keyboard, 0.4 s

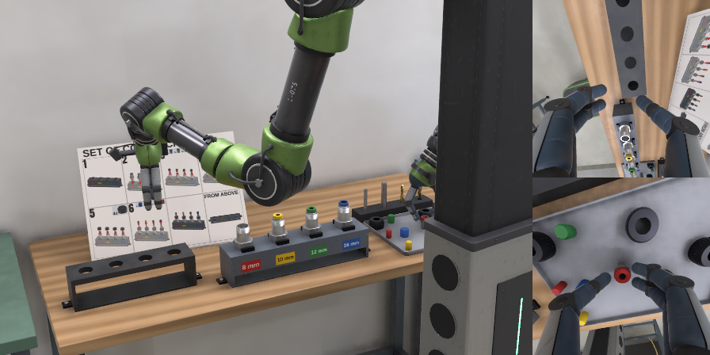R 402 824 1906, 1 100 0, 97 -1 24, 28, tips 0 -23 145, 12 23 146, -12 22 146. L -277 633 1601, 0 100 0, -14 1 99, 41, tips 0 29 145, 12 -28 147, -12 -29 147. Base. Camera 1690, -1 35 94, 100 3 0

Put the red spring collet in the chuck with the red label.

R> f1 thumb 0 1 0 index 0 -2 0 middle 0 -1 0
